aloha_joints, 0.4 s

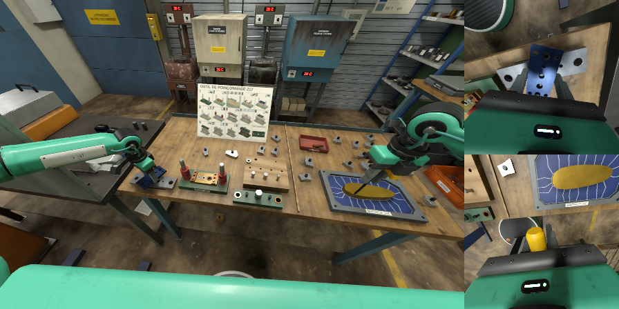R joints 113 82 -107 124 -84 93 -137, 435 -410 218, 0 0 -100, -1 -100 0, 19. L joints 90 66 -109 107 -95 72 11, 525 387 54, -1 -1 -100, 51 86 -1, 56. Torso joints 683. Base. Head 3 46. Camera 136 4 615, 69 4 -72, 5 -100 0
[1.576, 1.158, -1.896, 1.875, -1.658, 1.265, 0.199, 0.51, 1.966, 1.426, -1.862, 2.166, -1.472, 1.618, -2.394, 0.17, 0.683, 0.000, 0.000, 0.000, 0.051, 0.798]

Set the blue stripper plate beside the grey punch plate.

[1.543, 1.148, -1.902, 1.861, -1.679, 1.231, 0.201, 0.41, 1.966, 1.425, -1.861, 2.166, -1.472, 1.618, -2.394, 0.10, 0.683, 0.000, 0.000, 0.000, 0.053, 0.798]
